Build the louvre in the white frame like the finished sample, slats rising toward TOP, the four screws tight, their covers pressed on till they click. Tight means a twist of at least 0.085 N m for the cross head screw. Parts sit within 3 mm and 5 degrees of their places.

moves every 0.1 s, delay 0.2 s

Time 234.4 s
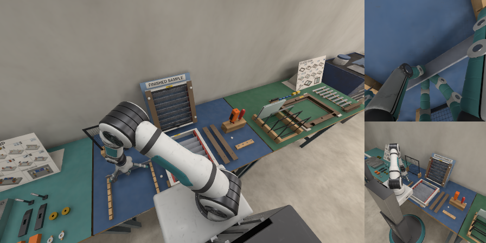C550 R411716337496599510462490592009t500489647i613464629m508510647r492511647l388463629e462566310

Rt500503498m496495500r505494500
Rt500510493i499500501m494492494r506492493l502501502
Rt500518487i496501504m489486487r511486486l506502505
Rt500523484i493502506m486483484r513483483
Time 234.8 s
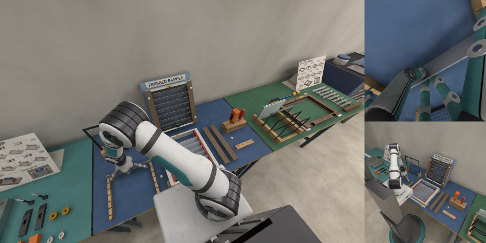C550 R411716337496599510462490592003t500493648i613464629m507508649r494508650l388463629e462566310

Rt500521485i493502506m487484485r513484485l506502505
Ri494502505m487483486r513483486l506502505
Ri494502505l506502505
Rt500520486i494502505l506502504
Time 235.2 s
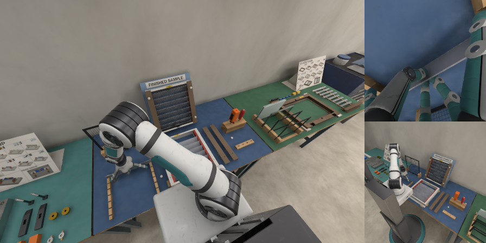C550 R411716337496599510462490592000t500494646i607465634m506507647r494507648l393465634e462566310

Rl506502504
Rm488483486l506502504
Rl507502504
R501498500
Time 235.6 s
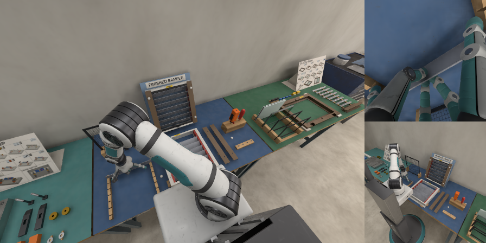C550 R411716337496599510462490592000t500495646i601467639m506507647r494507648l400467639e462566310

hold
Rr512484486l504501502
hold
hold
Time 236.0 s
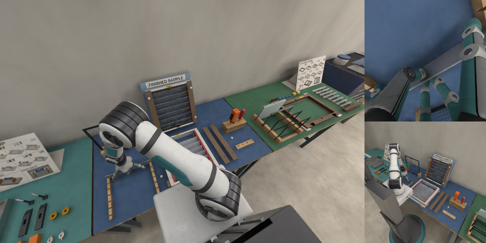C550 R411716337496599510462490592000t500495646i600468640m506507647r494507648l408470644e462566310

R501495500r512484487l503501501
R501490500
R502486500
R502483499
R503480500
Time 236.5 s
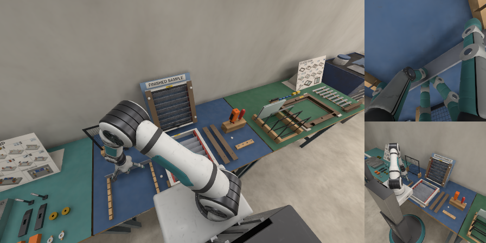C550 R411714337496599510462490592000t500495646i600468640m506507647r494508647l411471645e463565310

R504477501
R509475506499500500500
R515476511498500499500
R525482520496500498500
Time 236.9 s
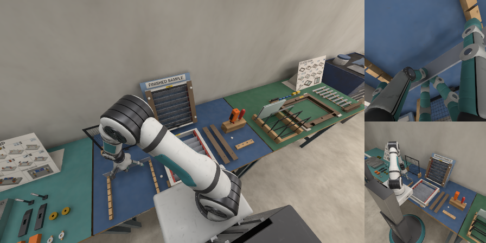C550 R412705338496599510462490592000t500495646i600468640m506508647r494508647l412471645e467559309

R532488527494500497500
R537492531492500497500
R539494531492500497500
R540495532492500496500
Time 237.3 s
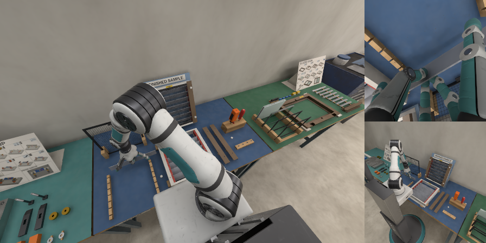C550 R423699347499600502461497592000t500495646i600468640m506508647r494508647l412471645e475554313

R539494533492500496500t500521486m488482486r512485488
R538495532493500496500
R537496529494500497500
R536499528495500498500
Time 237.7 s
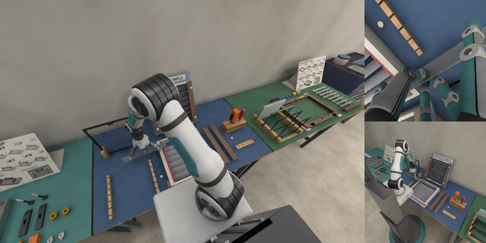C550 R439697361504599490461511592000t500495646i600468640m506508647r494508648l412471645e482554323

R536501528497500498500
R536502528498500498500
R535502528498500498500
R535503527497500498500
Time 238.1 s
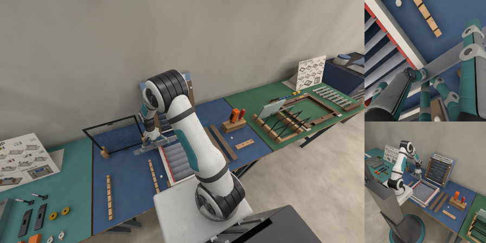C550 R455697373507598483462518591000t500495646i600468640m506508648r494508648l412471645e489555332

R535502527497500498500
R535502528498500498500
R535502529498500498500
R536502529498500499500
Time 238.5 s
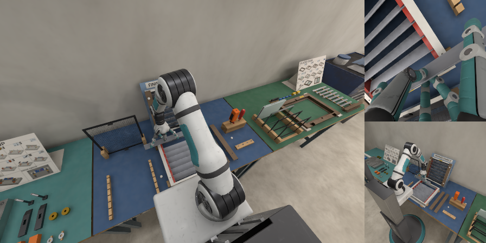C550 R469698385509597479462523590000t500495646i600468640m506508648r494508648l412471645e495559340

R537502527498500499500t499521485m487481485
R530504522
R522507516499500499500
R514508510
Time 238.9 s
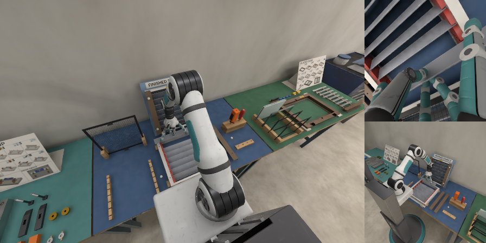C550 R484700397511596475463527589000t500495646i600468640m506508648r494508648l411471645e502564347

R508508506
R505508503
R504507502
R502505501
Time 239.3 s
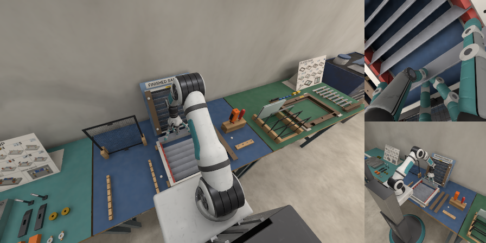C550 R489704401511596475463528589000t500495646i600468640m506508648r494508648l412471645e505568351

R501503499
hold
hold
hold
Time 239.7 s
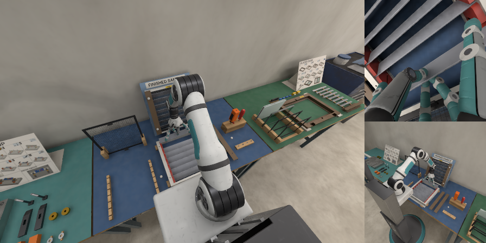C550 R490706401511596475463528589000t500495646i600468640m506508648r494508648l412471645e505570352

R501499500
hold
Rt499521484r511485488
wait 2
R501499499
R501499499500501500500
R501499499499501501500
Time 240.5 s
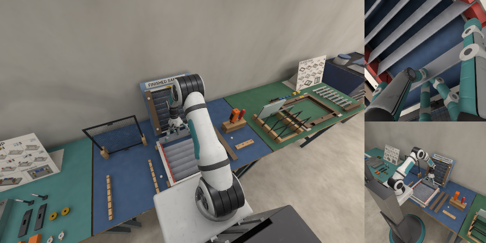C550 R490706402511596475463528589000t500496646i600468640m506508648r494509648l411471645e505570353

R501500499498501501500
R501500499498501501500
R500500500
hold
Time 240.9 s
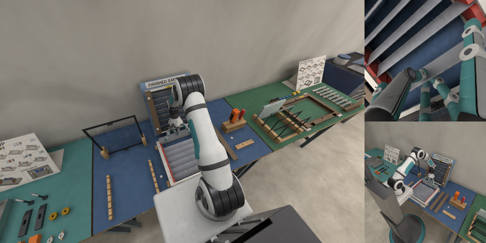C550 R490706401510596473464529589000t500496646i600468640m506508648r494509648l411471645e505571353

R500499499499500500500
R501499499
hold
hold
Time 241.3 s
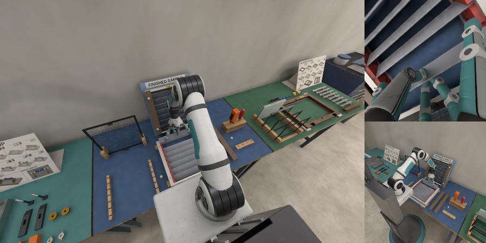C550 R489707401510595472464530589000t500496646i600468640m506508648r494509648l411471645e505571354

Rt499521485m487480484r511485489
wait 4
R501500499
Rt499521484r512486489
Rt499521484
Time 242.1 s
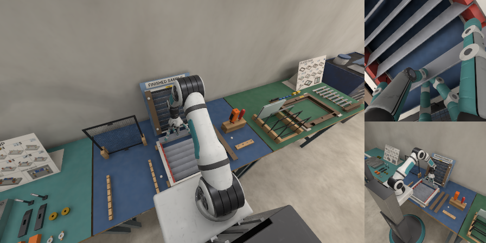C550 R490707401510595472464530588000t500496646i600468640m506508648r494509648l411471645e505572354

Rt499521484
Rt499521484r511486489
Rt499521484
Rt499521484
R500499499t499521484
R501500499t499521484m486480483
R501501498500501499500t499521484
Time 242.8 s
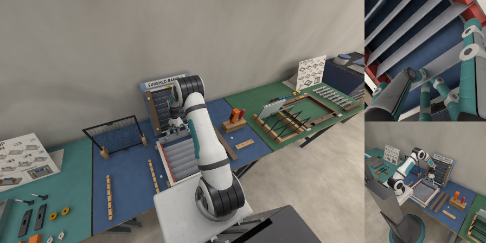C550 R490707401510595471464530588000t500496646i600468640m506508648r494509648l412471645e505572354

R502502497t499521484
R501502497t499520484
R502501497499500500500t499520484
R502501497t499520485
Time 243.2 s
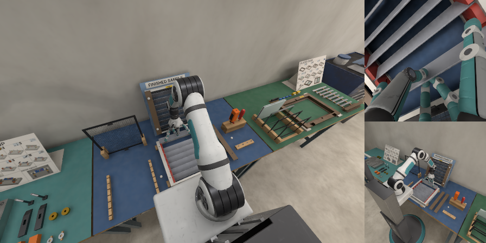C550 R490708401511595471465531589000t500496646i600468640m506508648r494509648l412471645e505572354

R502502498t499521485
R502502498t498521485
R502500498t498521485r511486490
R502499498499500500500t498521485
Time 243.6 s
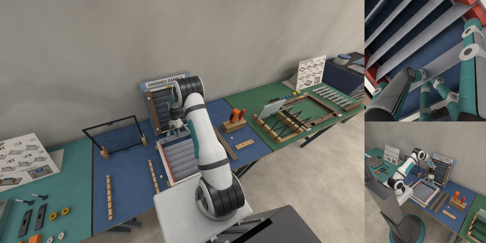C550 R490709400511595470465531588000t500496645i600468640m505508647r494509648l411471645e505573354

Rt498521485
Rt498521485
Rt498521485
Rt498521485
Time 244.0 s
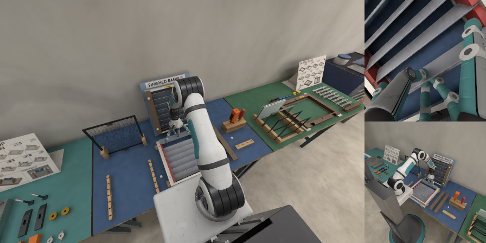C550 R490709399511595470465532588000t500496646i600468640m505508648r494509648l411471645e505573354

Rt498521485
Rt498520485
Rt499516489m489484488r509489492
Rt500506497m496494497r503496498
Rt500499500m500501500r500501500
hold
Rt500499499m500500499r500500499
R501500500m500500499r500500499
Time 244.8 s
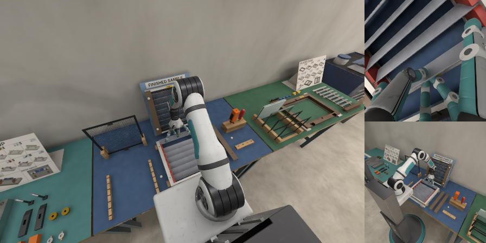C550 R490709399511595470465532588004t500494646i600468640m506510649r493510649l412471645e505573354

Rt500498499m501501499r499502499
Rt500492500i504499497m503504499r497504499l492498496
Rt500489501i507498495m504505499r497504499l487496492
Rt500491501i510497492m503503499l487496492
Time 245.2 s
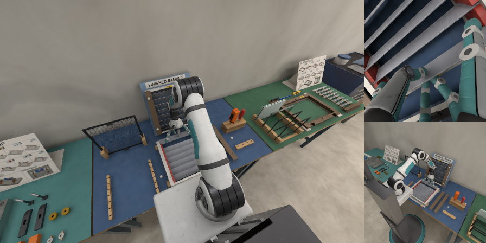C550 R490710399511595469465532588007t500493645i600468640m507511648r492512648l411471645e505573355

Rr499501499l487496492
Rt500499500i506498495l491497494
Ri504498496r500499499l492497494
Ri503499497l493498494
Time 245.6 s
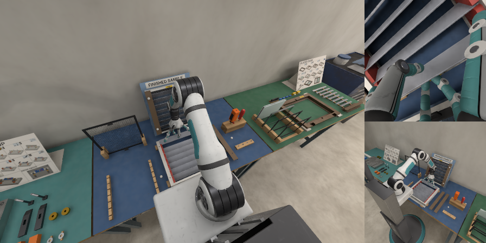C550 R490710399511595470465532588020t500483646i609465633m510515647r490515647l396466636e505573355

hold
Ri503499497
Rr500498499
Rt500498500m501501500r498500499
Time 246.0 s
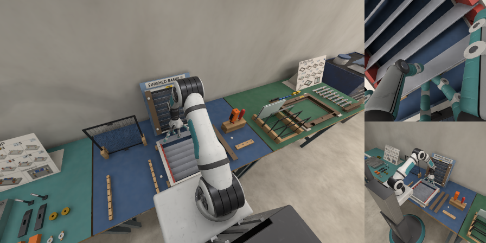C550 R490710399511595470465532588020t500482646i610464632m511515647r490515647l388464630e505573355

Rt500494500m503504500r496504499
Rt500492500m504506500r494506499
Rt500494500m504505500r494507500
Rm502503500
R501499499r500502501
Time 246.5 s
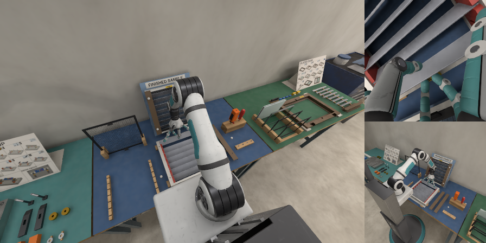C550 R490710399511595470465532588031t500476646i612464630m513519646r486519646l388464629e505573355

Rr501500501
Rr502499501
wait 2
R501495498
R501490498
R500484497501500500500
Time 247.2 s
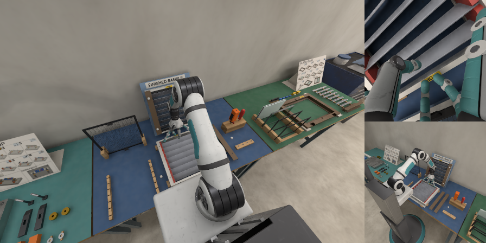C550 R490709399511595470465532588034t500475646i612464630m514520646r485520647l388464629e505573355

R500480495502500500500
R499474493505500501500
R498470492507499503500
R497466489510499505500
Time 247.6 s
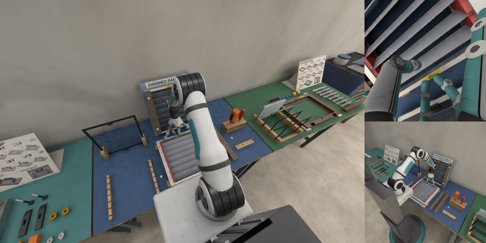C550 R490702398511595472465530589034t500475646i612464630m514520646r485520647l388464629e506568351

R497463488513499505500
R495462487515499506500
R494464487515499506500
R494464488515499506500
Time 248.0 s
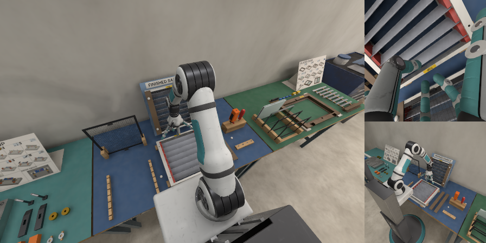C550 R488688394504599489463512592034t500475646i612464630m514520646r485520647l388464629e509552339

R494465489514499506500
R495471490512499505500
R497480492508499503500
R499489496504500502500
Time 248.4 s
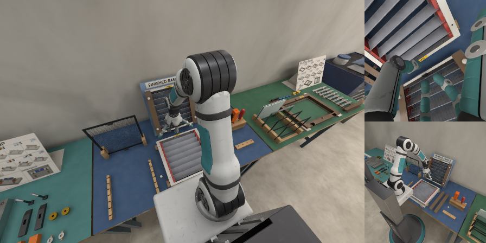C550 R485673390495599511461488591034t500475646i612464630m514520646r485520647l388464629e514537321

hold
hold
hold
hold
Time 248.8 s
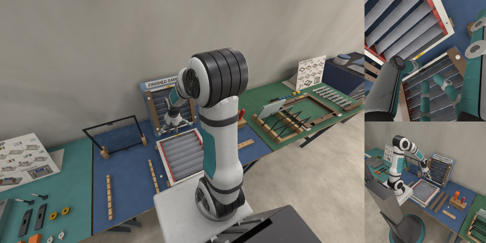C550 R484669389493598516461482591034t500475646i612464630m514520646r485520647l388464629e516534314

B498495500
B493487500
B488477500
B484468500
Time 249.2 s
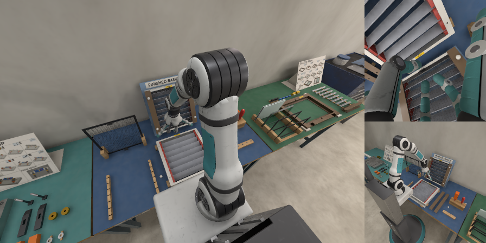C550 R484669389493598516461483591034t500475646i612464630m514520646r485520647l388464629e516534314

B481460500
B478455499
B476451499
B475448500
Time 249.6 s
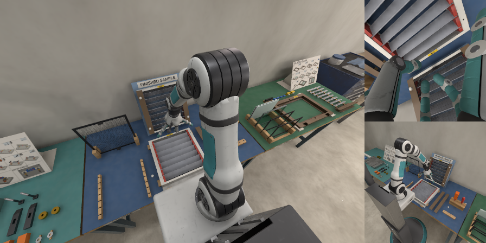C550 R485669389493598516461483591034t500475646i612464630m514520646r485520647l388464629e514534314

R501499499 B474447500
B474448499
B476451499
B479456500
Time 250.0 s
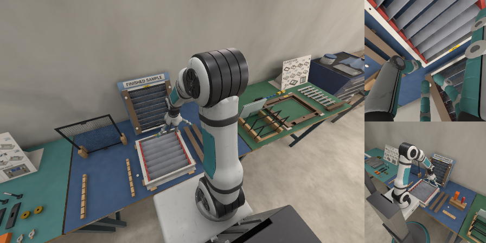C550 R484669389493598516461483591034t500475646i612464630m514520646r485520647l388464629e513534314

B482462500
B485470500
B489479500
B494488500
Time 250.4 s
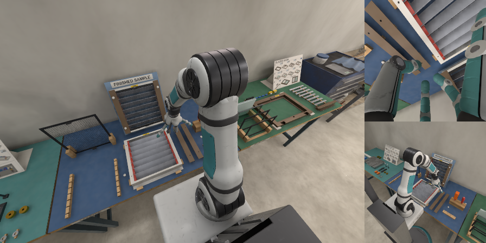C550 R484669389493598516461482591034t500475646i612464630m514520646r485520647l388464629e513534314

hold
hold
hold
hold
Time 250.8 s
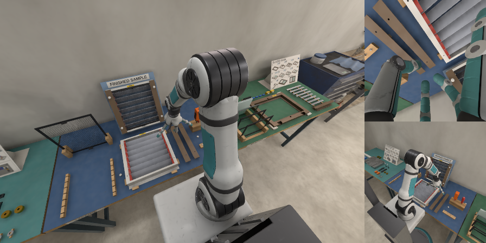C550 R484669389493598516461482591034t500475646i612464630m514520646r485520647l388464629e515534314

hold
hold
R501503499e500504500
R501511499e500512500
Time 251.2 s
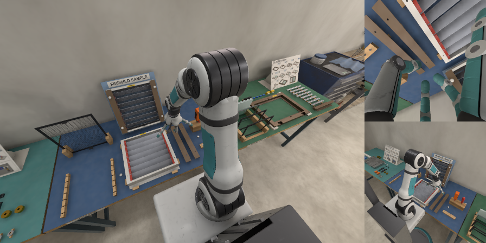C550 R484669389493598516461483591034t500475646i612464630m514520646r485520647l388464629e516534314

R501519499e500519501
R501524500e499522503
R501524500e499522503
R502522499e500521501
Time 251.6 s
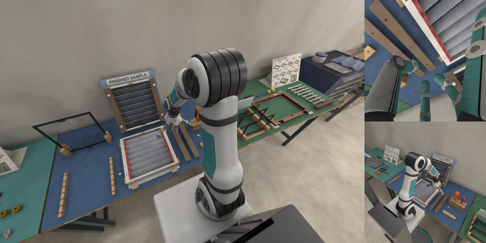C550 R484670389493598516461483591034t500475646i612464630m514520646r485520647l388464629e516533314

R502520499e500521500
R501519499e500521499
R501515499e501520496
R501507499e502512496
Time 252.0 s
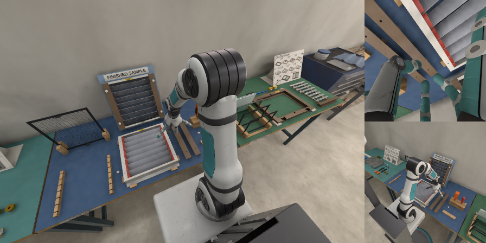C550 R484671389493598516461483591034t500475646i612464630m514520646r485520647l388464629e515533315

hold
hold
hold
hold
